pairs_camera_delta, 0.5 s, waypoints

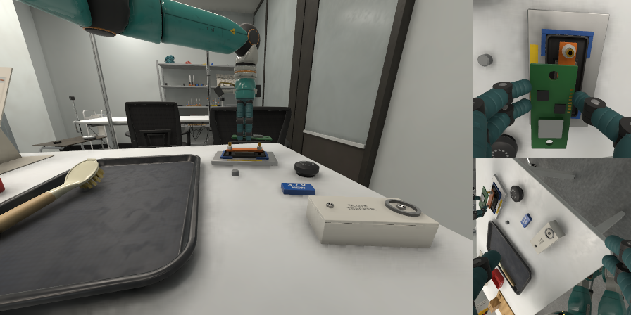R 369 -77 110, -47 60 64, 56 77 -31, 109, tips 0 -64 145, 12 63 146, -12 62 147. L 23 -69 504, 0 95 30, 5 -30 95, 42, tips 0 30 145, 12 -29 146, -12 -29 146. Base. Head 22 17. Camera 918, 0 -96 -29

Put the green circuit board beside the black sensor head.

R: position x=+0 y=+0 z=+0 grip=+1 thumb thumb_x=+0 thumb_y=+0 thumb_z=+0 index index_x=+0 index_y=+0 index_z=+0 middle middle_x=+0 middle_y=-1 middle_z=+0 | L: position x=+87 y=+26 z=-66 rotation rx=-0.4 ry=+0.4 rz=+0.2 grip=-15 thumb thumb_x=+0 thumb_y=-6 thumb_z=-1 index index_x=+0 index_y=+4 index_z=-1 middle middle_x=+0 middle_y=+5 middle_z=-1 | base forward=+0 left=+0 turn_left=+0.0 | head pan=+0.2 tilt=-0.1
